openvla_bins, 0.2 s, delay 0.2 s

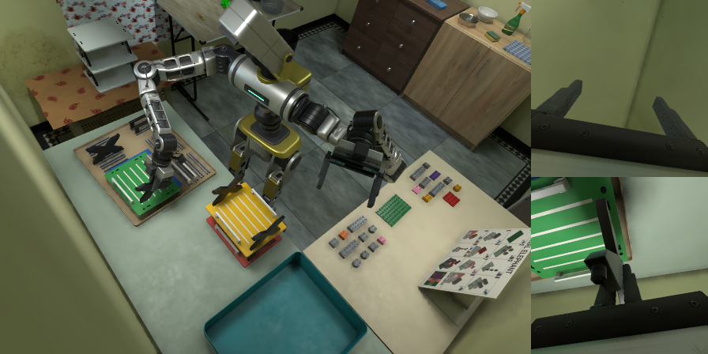R -433 36 1288, -41 74 53, 70 63 -34, 12. L 183 35 763, -36 83 -43, 93 35 -10, 110. Base. Camera 1268, 12 -57 -81

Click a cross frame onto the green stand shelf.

128 129 129 128 128 128 0 128 128 128 128 128 128 255 128 128 128
